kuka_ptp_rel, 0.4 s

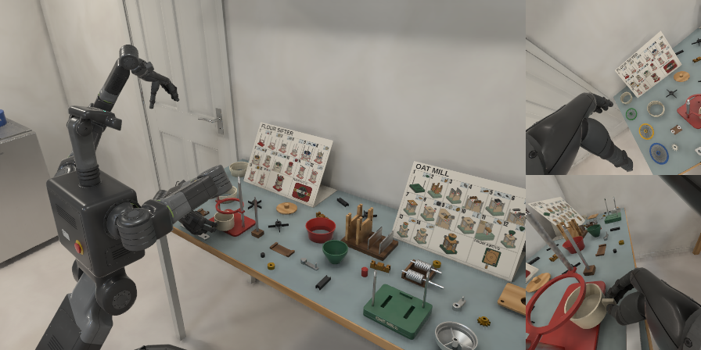R joints 95 -5 -118 103 -111 115 49, 422 -35 49, 75 -8 -66, -17 -98 -8, 2, tips 12 38 124, 23 53 125, 5 55 126, -10 43 56, -22 42 51. L joints 122 40 -58 83 79 -115 39, 468 251 491, 0 0 -100, -100 0 0, 96, tips 15 12 123, 21 -106 124, 4 -106 125, -13 -107 122, -28 -104 102. Torso joints 261. Base. Camera -411 -1215 991, 61 64 -46, 70 -71 -6

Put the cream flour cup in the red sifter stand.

R: PTP_REL {A1 -0.34, A2 -0.22, A3 0.91, A4 -5.76, A5 -0.33, A6 -0.40, A7 -2.93}
R: GRIP(0.0)
R: SET_thumb({thumb_x 1.9, thumb_y -0.3, thumb_z 0.1})
L: PTP_REL {A1 0.48, A2 -0.22, A3 0.06, A4 -0.40, A5 0.00, A6 -0.26, A7 -0.15}
SET_torso({t1 -2.5})
